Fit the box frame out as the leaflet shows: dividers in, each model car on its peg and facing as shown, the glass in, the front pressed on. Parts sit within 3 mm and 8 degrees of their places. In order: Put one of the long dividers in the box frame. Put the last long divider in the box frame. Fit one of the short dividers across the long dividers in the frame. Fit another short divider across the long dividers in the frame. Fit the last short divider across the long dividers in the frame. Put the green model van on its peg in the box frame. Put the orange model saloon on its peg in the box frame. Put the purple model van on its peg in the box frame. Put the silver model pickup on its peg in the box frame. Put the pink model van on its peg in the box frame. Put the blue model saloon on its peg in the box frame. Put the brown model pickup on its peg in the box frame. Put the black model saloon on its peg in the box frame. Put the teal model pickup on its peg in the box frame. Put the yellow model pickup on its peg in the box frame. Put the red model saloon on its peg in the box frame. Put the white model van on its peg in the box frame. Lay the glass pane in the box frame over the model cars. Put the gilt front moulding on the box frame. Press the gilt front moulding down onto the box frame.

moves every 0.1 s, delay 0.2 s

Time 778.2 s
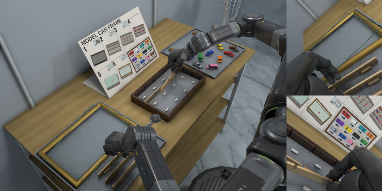C546 R535700478500600501422499562001t515536625i523550626m507554625r490541562l479540556e620655508 L478698367500600500580500440016t515469624i523438626m506438625r490460566l478461559e525641278

R502500467
R502500481500499500500
R501502493
R501505498
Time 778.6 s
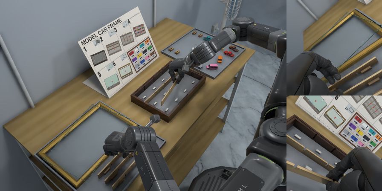C546 R535700464500600501421499562001t515536625i523550626m507554625r490541562l479540556e612657504 L478698367500600500580500440016t515469624i523438626m506438625r490460566l478461559e525641278

hold
hold
hold
hold
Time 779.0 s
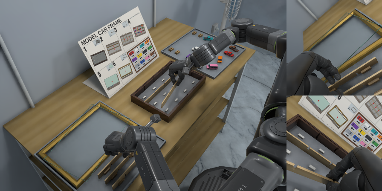C546 R535701463500600501421499561001t515536625i523550626m507554625r490541562l479540556e611657504 L478698367500600500580500440016t515469624i523438626m506438625r490460566l478461559e525641278

hold
R502500501
R502500502
hold
R502499501
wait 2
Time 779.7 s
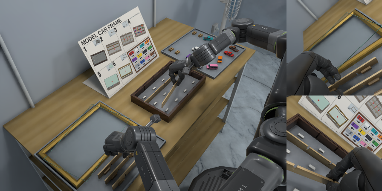C546 R535702464500600500421499561001t515536625i523550626m507554625r490541562l479540556e612658504 L478698367500600500580500440016t515469624i523438626m506438625r490460566l478461559e525641278

R501501500501505499500
R501503500501510498500
R500504500502513498500
R500504500502512498500
R500504500502508499500
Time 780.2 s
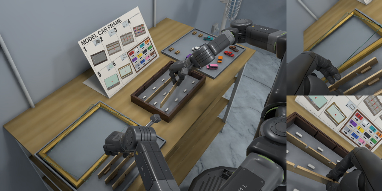C546 R535703464502600501427500568001t515536625i523550626m507554625r490541562l479540556e608659502 L478698367500600500580500440016t515469624i523438626m506438625r490460566l478461559e525641278

R501504501
R500503501
R499502502
R499502501
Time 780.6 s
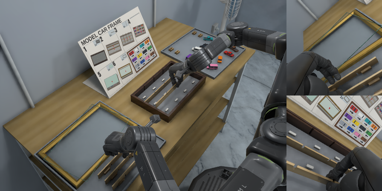C546 R535704464503600503433500575001t515536625i523550626m507554625r490541562l479540556e606660500 L478698367500600500580500440016t515469624i523438626m506438625r490460566l478461559e525641278

R500502499
R501501499499500500500
R501501500
R502501500499500501500
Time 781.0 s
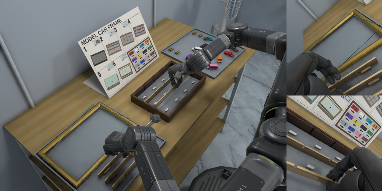C546 R534706464503600503433500575001t514536625i523550626m507554625r490541562l479540556e606661500 L478698367500600500580500439016t515469624i523438626m506438625r490460566l478461559e525641278

hold
R502500500
R501501501499500501500
hold
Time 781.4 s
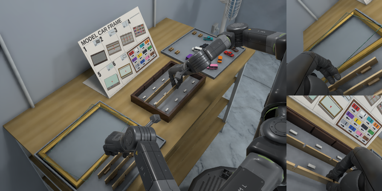C546 R535706464503600502433500575000t514536625i523550626m507554625r490541562l479540556e606661500 L478698367500600500580500440016t515469624i523438626m506438625r490460566l478461559e525641278

hold
hold
R501502500t502508498
R501505500t503512496i500500499m499497498r500500499l500501499
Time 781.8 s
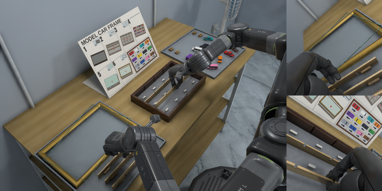C546 R535707464502600501433500575001t514536625i523550626m507554625r490541562l479540556e607662500 L478698367500600500580500440016t515469624i523438626m506438625r490460566l478461559e525641278

R502507500r500500497l500500498
R501508500l500500498
R501509500i500499499r500501497l500501498e500501500
R501509500l501501498
